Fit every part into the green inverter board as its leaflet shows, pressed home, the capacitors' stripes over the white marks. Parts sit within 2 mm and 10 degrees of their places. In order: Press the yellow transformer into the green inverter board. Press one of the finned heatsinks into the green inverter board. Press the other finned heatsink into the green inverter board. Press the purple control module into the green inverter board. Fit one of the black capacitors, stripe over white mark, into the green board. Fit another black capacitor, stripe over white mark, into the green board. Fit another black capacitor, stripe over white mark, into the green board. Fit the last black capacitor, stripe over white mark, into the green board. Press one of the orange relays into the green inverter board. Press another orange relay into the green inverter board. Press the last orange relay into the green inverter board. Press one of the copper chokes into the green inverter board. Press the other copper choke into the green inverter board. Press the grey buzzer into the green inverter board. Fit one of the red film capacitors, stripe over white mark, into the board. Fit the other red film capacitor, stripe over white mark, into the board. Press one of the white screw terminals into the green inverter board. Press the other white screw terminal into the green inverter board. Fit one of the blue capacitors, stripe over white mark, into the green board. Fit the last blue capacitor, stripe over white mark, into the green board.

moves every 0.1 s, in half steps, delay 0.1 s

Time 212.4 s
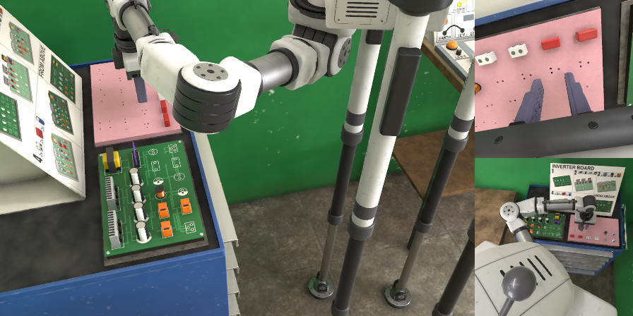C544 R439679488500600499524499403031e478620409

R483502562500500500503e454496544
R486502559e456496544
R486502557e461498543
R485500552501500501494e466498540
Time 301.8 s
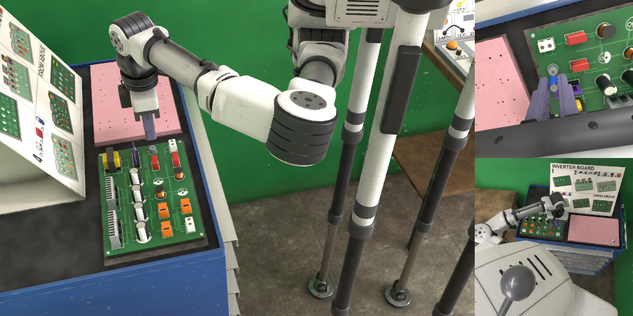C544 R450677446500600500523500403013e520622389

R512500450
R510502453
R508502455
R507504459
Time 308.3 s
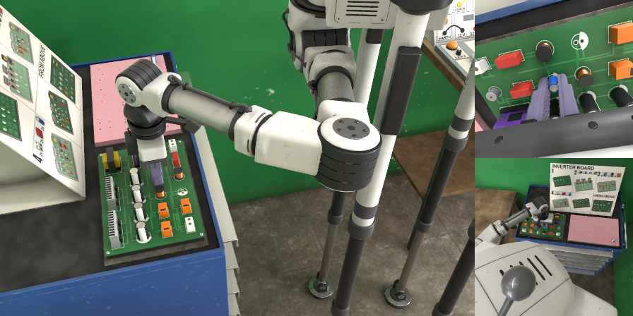C544 R454688428500600500524500403013e534631386

hold
hold
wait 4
R500496500
R503494500
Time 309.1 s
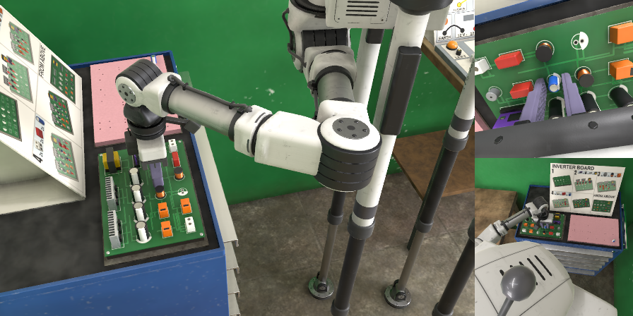C544 R454688428500600500524500403023e534631386

hold
R500498500
hold
hold
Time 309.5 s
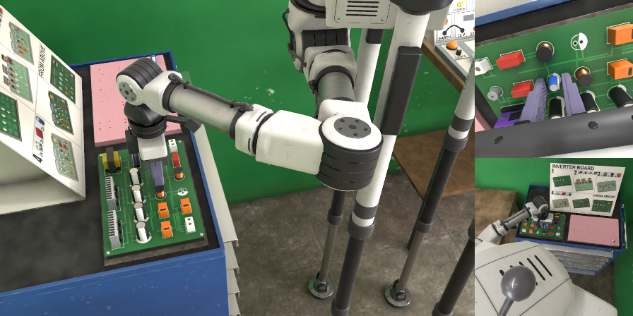C544 R454687428500600500524500403023e534631386

R500496500
R500488500
R500478500
R501474499
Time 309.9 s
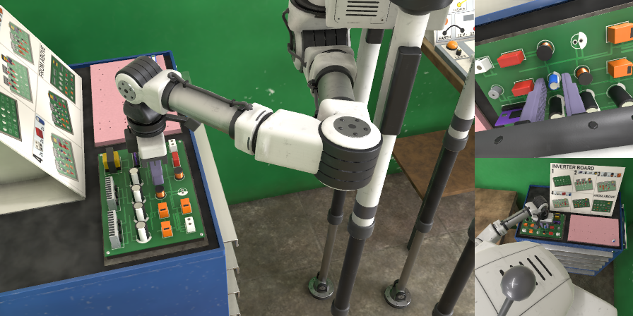C544 R454685428499600500523500403023e534630386

R501472504
R500472514
R496476527
R493484535
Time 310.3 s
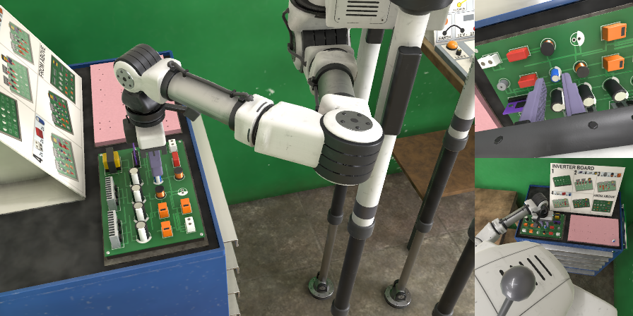C544 R454679430499600500524500403023e533627386

R492492545e465482504
R490498552e459482507
R490500561
R490500564
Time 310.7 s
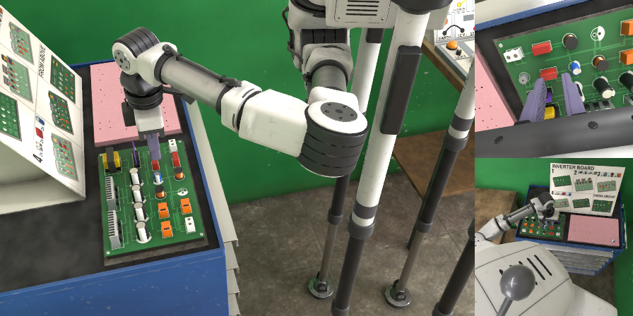C544 R452678439500600500524500403023e525624388

R489498571
R488498578501500499504
R488496584e428480522
R488496586500500500500e427476526
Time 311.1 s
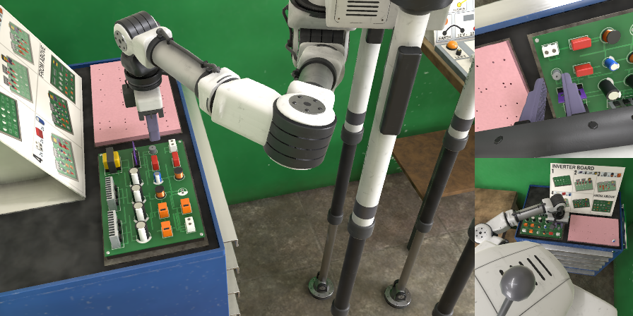C544 R450678455500600500524500403023e511621391

R489498588500500500497e424480532
R491500589e422484536
R488502589
R485504592
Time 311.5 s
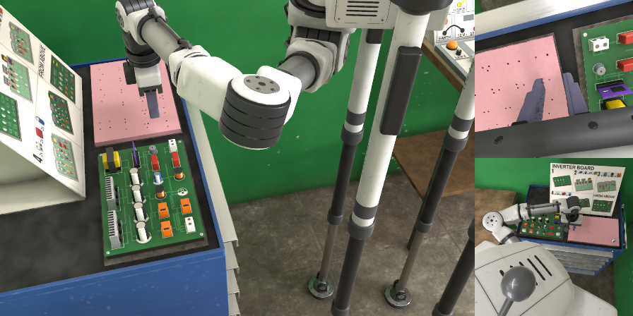C544 R448677473500600499524499403024e495617399

R484504591
R485500586e428486556
R485498581e435484557
R486498579
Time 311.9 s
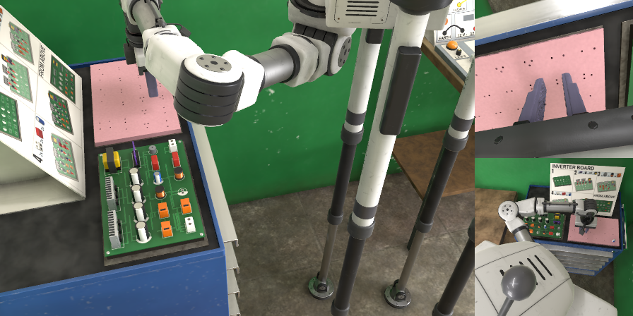C544 R445678491501600499524499403024e479615410

R486500576
R488504572
R488502569
R490500567e459492555
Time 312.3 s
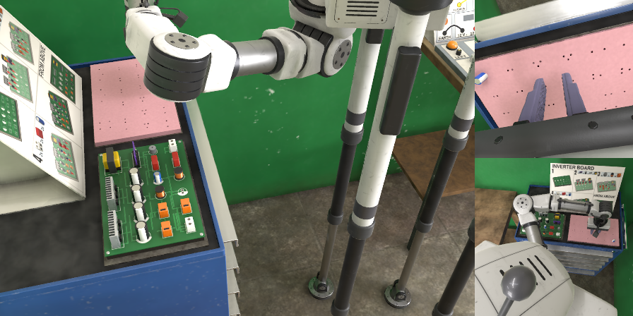C544 R442678507501600500524499403024e468615423

R495500562e465490553
R496502558e468494550
R495502557
R493500555
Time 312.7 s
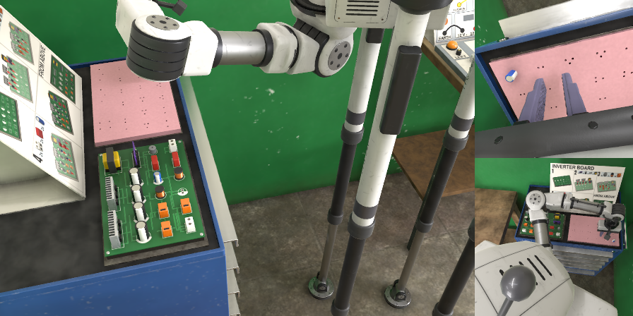C544 R441678520500600500524500403024e461613434

R493500550
R495502545
R495508540
R495514534
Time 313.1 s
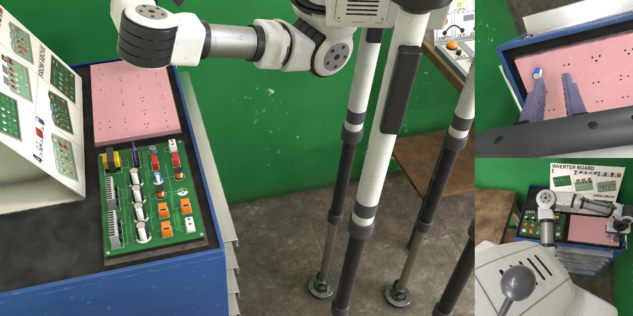C544 R440678530501600500524500403024e456614442

R496522524e490504524
R497526514
R497526506
R499524501
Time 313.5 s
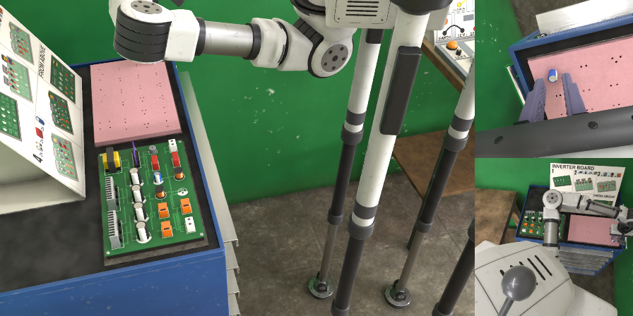C544 R439683535500600500524500403024e454616446

R500522500
R501518501
R500514500
R499512499
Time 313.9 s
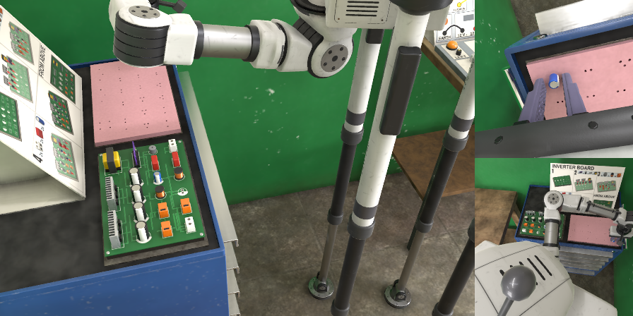C544 R439687535500600500524500403024e454618446

R499508499
hold
hold
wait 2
R500500500500500500476
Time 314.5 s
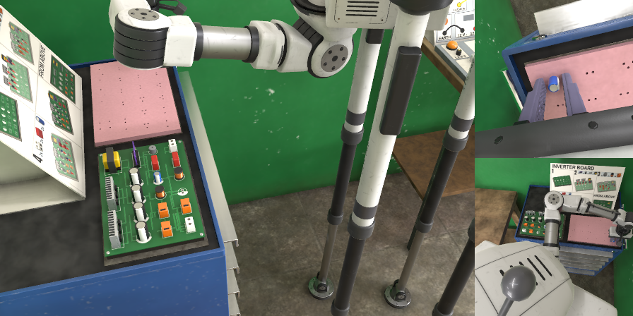C544 R439689535500600500524500403024e453619446

hold
hold
hold
hold
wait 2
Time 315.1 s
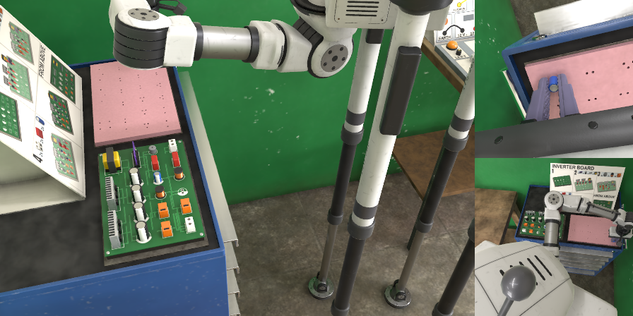C544 R439689535500600500524500403013e453619446

hold
R500492500
R500482500
R500472500
R499468499
R501462493e510476493
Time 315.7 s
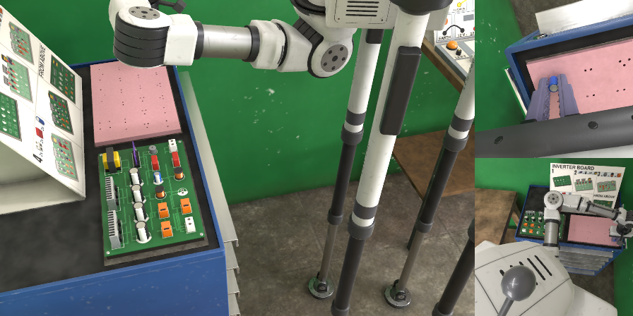C544 R439685535500600500524500403013e454617446

R506460486
R508466472
R510480459
R512492450
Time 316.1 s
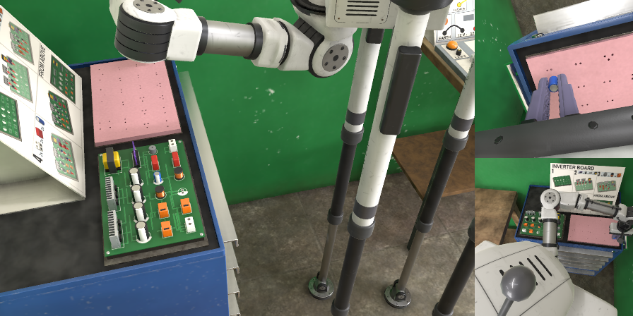C544 R440677530500600500524500403013e457613440

R515500445
R518500436e535496442
R519498429e543494436
R522498421e551498429
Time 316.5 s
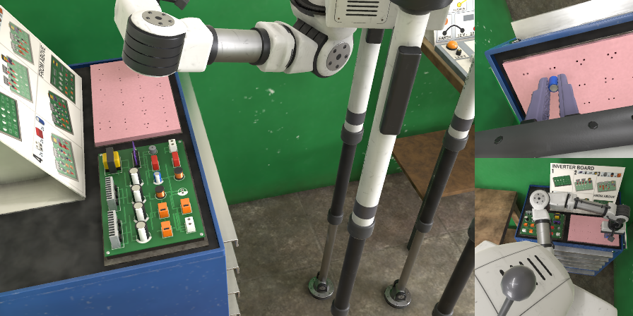C544 R443677518500600500524500403013e465613428

R522500415e556504426
R521500408e565506423
R519502404e573510423
R523500399e583512422
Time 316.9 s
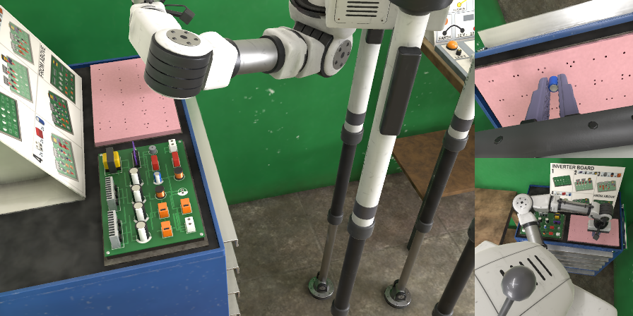C544 R447677500500600500524500403013e478614412

R528498395e592514425
R528498395e597516430
R525500398e599520440
R525500404e600520450
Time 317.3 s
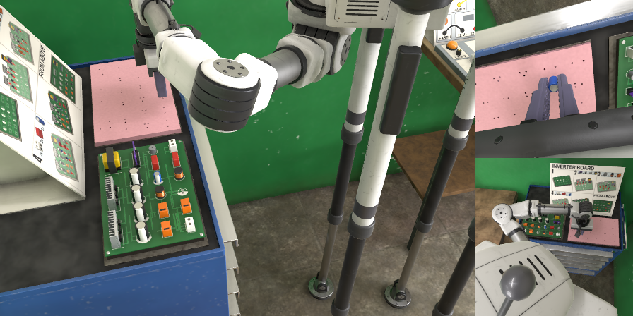C544 R453676478500600500524500403013e498618397

R526500408e599520457
R525498412e593518466
R524496416e588516474
R521498422e582516480
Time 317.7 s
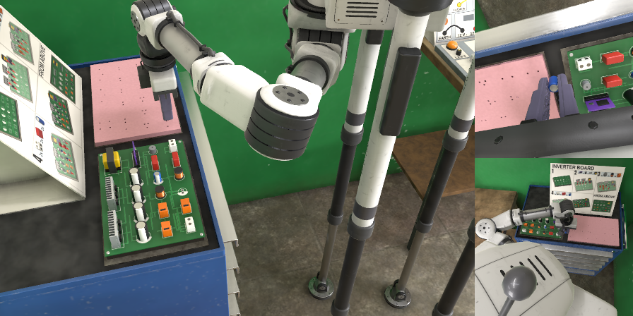C544 R458676459500600500524500403013e518622389

R522502426e578518484
R519502426e573518488
R518502428e569518493
R514500432e559514497
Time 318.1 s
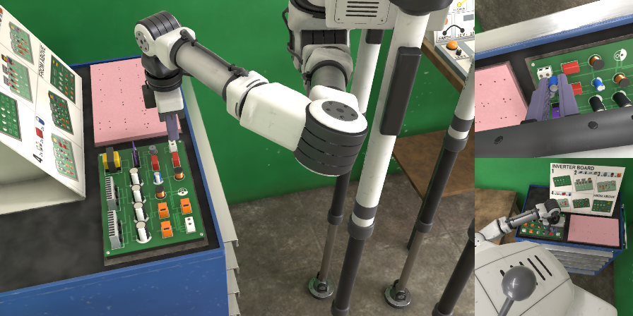C544 R462676444500600500524500403013e533626387

R512500439e552512498
R512500445e545510500
R514500449
R512502453
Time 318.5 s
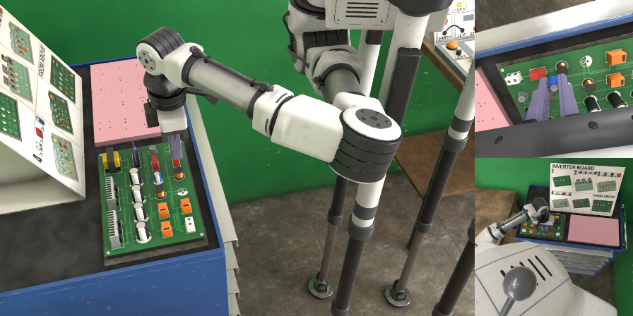C544 R464676431500600500524500403013e543628386

R511504458
R508510463
R508516469
R506522480
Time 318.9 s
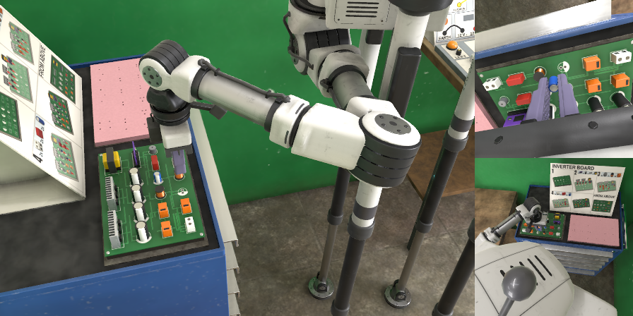C544 R467678423500600500524500403013e549631387

R503524489
R500524494
R500522497e506504500
R500518500
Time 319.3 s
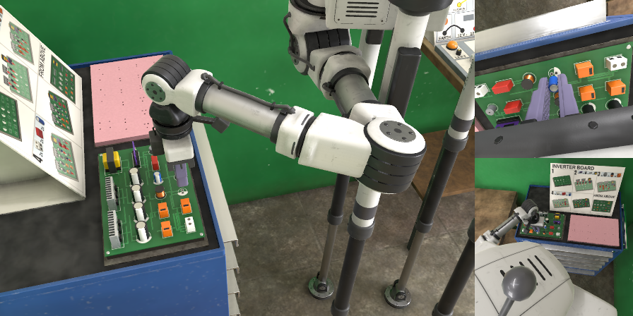C544 R467683420501600500524500403013e550634387

R500512500
R500506500
hold
hold
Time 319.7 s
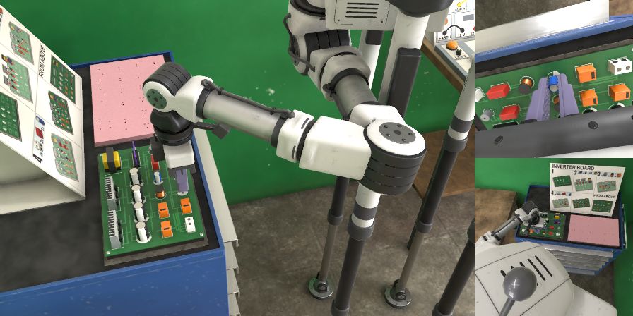C544 R467685420500600500524500403013e550634387

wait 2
R499502501
hold
R499502501
R500502500
R500502500
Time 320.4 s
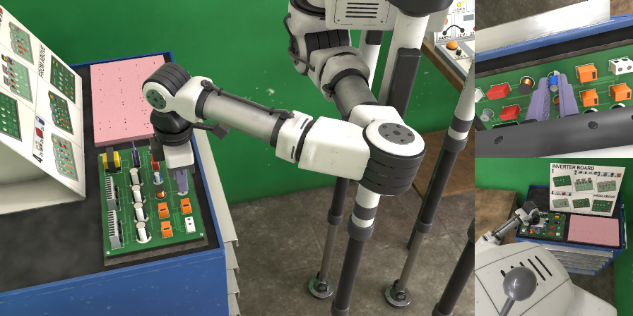C544 R467685420500600500524500403013e550635387

hold
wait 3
R500504500
R500508500
R500510500
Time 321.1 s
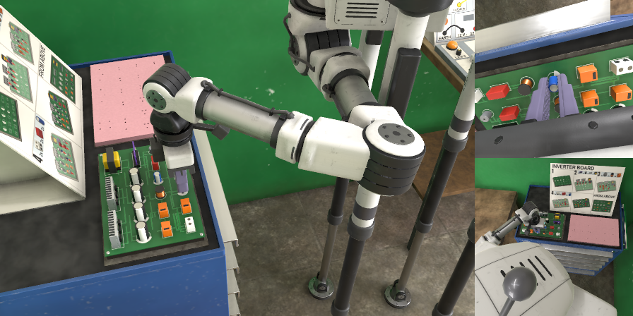C544 R467686420500600500524500403013e550635387

R500512500
R500512500
hold
hold
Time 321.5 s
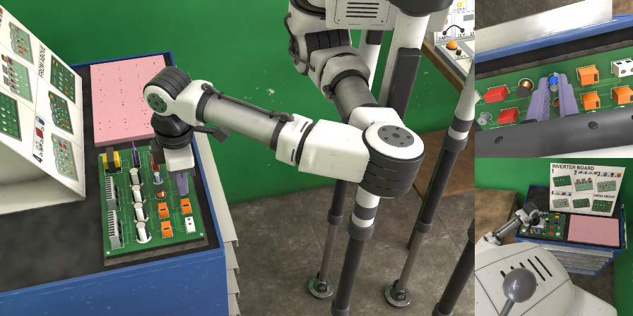C544 R467687420500600500524500403013e550636387

R500508500
R500508500
R500508500
hold
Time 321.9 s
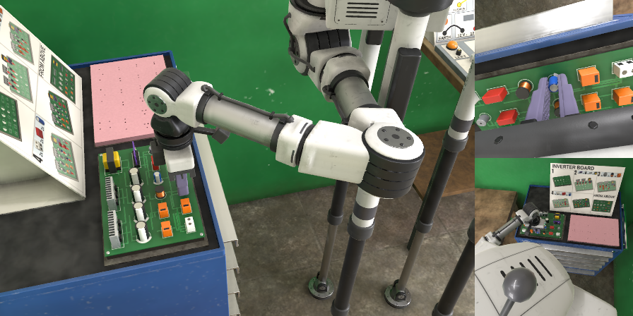C544 R467688420500600500524500403013e550636386

R500508500
hold
R500510500
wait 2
R499502501
R499504501
hold
R499502501
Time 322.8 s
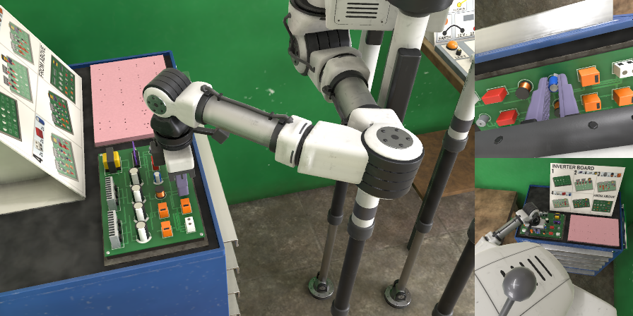C544 R467688420501600500524500403013e550636386

hold
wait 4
R499498499
R499496499
hold
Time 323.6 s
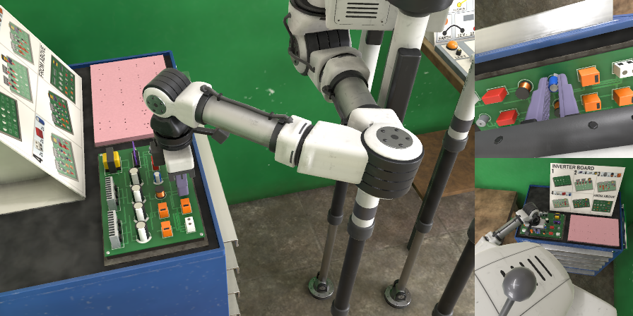C544 R467688420501600500524500403013e550636386

hold
hold
hold
hold
R500500500500500500500
hold
hold
hold
R500500500500500500515
R500500500500500500510
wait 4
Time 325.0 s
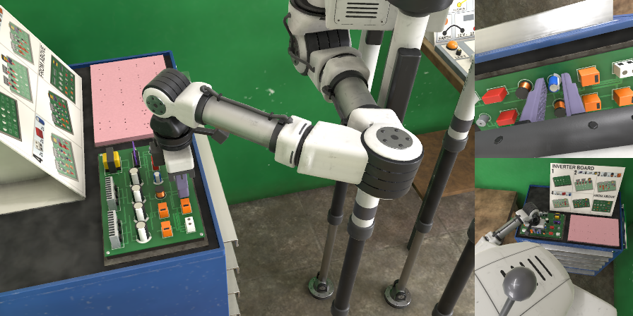C544 R467688420501600500524500403023e550636386

hold
hold
R500488500
R497476500499500501500
R499470499
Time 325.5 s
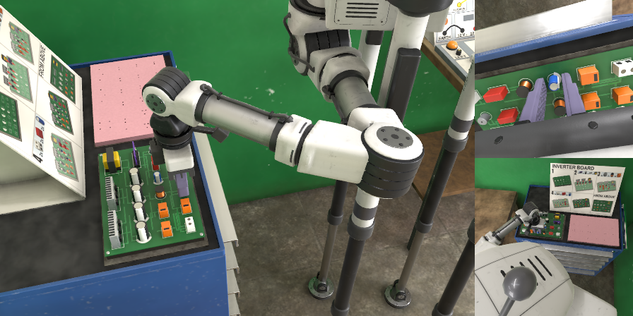C544 R467685420500600500524500403023e550635386

R500468497
R500466497
R500464500500500500508
R499462501500494500500
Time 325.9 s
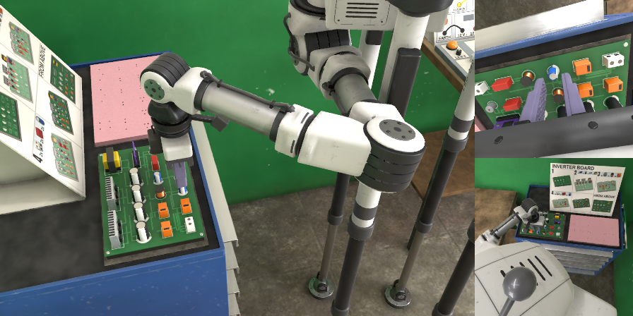C544 R467678420500600500524500403023e550632387

R496460501500488500528e494472503
R493458504500486500500e494468503
R493458504500486500526e492470503
R492460503500486500500e490474504
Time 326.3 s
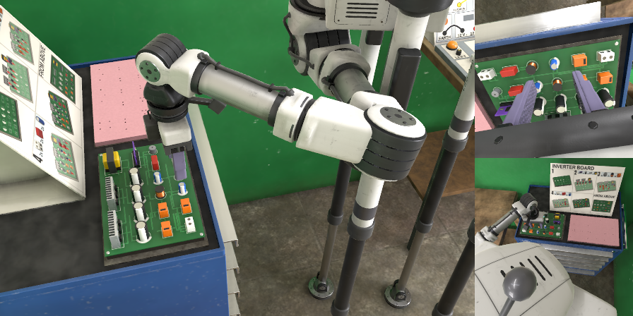C544 R465670421500600499532500405064e548626387

R490464501501486499526e489476503
R489468503500488500500e489478503
R487470501500488500526
R490476501501490501500
